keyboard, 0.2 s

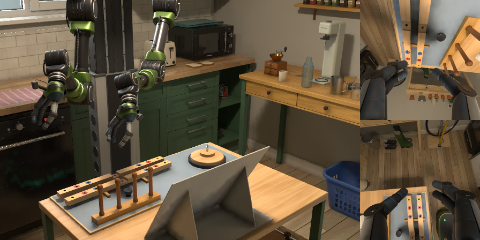R -484 526 1433, -38 87 -32, -65 0 76, 50, tips 0 -34 146, 12 33 147, -12 33 147. L -239 638 1533, -35 88 -31, 67 0 -75, 50, tips 0 34 145, 12 -33 147, -12 -33 147. Base. Camera 847, 0 34 94, 100 0 0

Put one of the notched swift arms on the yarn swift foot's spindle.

R> f19 x1 L> f19
